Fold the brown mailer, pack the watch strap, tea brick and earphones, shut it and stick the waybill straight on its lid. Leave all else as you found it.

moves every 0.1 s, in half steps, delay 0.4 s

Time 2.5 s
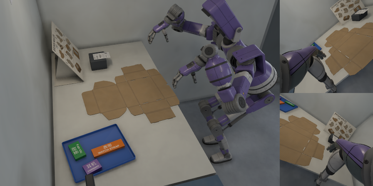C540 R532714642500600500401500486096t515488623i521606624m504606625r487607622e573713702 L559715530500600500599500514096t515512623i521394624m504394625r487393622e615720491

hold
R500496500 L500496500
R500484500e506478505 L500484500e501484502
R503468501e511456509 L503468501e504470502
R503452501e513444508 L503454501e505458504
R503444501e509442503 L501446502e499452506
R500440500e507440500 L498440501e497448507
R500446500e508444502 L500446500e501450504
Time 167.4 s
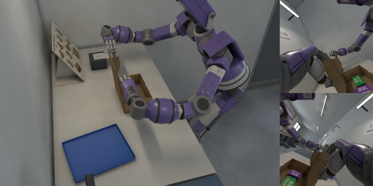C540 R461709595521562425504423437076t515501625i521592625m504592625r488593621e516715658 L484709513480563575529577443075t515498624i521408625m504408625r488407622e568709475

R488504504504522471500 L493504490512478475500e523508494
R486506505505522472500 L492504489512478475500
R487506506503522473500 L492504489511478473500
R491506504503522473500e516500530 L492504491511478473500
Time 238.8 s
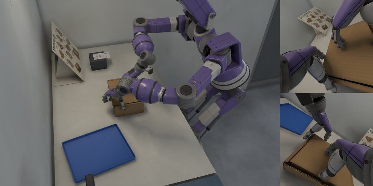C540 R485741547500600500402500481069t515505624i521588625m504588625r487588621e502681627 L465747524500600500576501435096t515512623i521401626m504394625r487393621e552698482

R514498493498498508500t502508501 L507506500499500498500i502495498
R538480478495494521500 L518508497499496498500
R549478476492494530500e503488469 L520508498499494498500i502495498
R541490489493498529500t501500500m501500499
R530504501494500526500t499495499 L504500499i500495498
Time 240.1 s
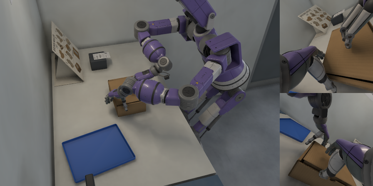C540 R496740544461592491411460480067t514506624i521588625m504588625r487589621e503684617 L469748523500600500578500437096t515512623i521395625m504394625r487393621e554698480

R519492506t502508501 L483486490
R514472520499500503500t501508500 L474464479
R493444539499500503500t501504500e491460540 L469438470
R468432556498500504500t500500499e489444571 L470422465
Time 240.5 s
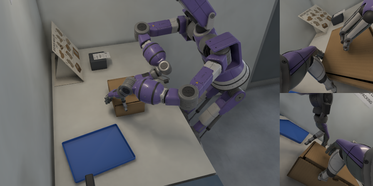C540 R493742544458590490412457480073t514500624i521588625m504588625r487589621e503685617 L469748523501600500578500437096t515513623i520392623m504394625r487393621e554698480

R455434565498500504500t499498500e495448584 L473418465
R449448570499500506500e499454596 L472422463
R442462574e506466600 L470428460
R441470580501500504500e514476605 L474446467
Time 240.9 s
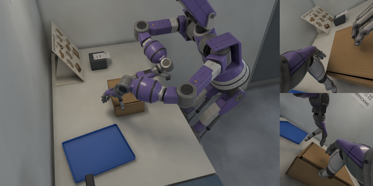C540 R494737547456589490413455480065t516508625i521588625m504588625r487589621e502681620 L464741519501600500578500437096t515513623i521394624m504394625r487393621e551695481

R441472580499500506500e520478603
R442478582499500506500e526484601 L498496497e498496501
R439478581e534492601
R438470582499500506500e542488595
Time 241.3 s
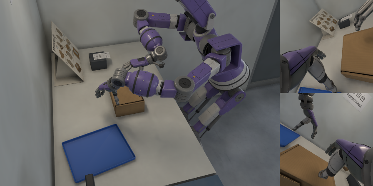C540 R484726562454588489414452481067t515506625i521588625m504588625r487589621e502672639 L458726512501600500578500437096t515513623i521394624m504394625r487393621e547688484

R443482583499500506500e544494588
R459484563
R477490533
hold
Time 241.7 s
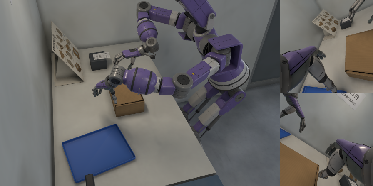C540 R472720578451586489416449481067t515506625i521588625m504588625r487589621e508668661 L456721510500600500578500437096t515513623i521394624m504394625r487393621e545684485

hold
R502500499
B495500500
B482500500
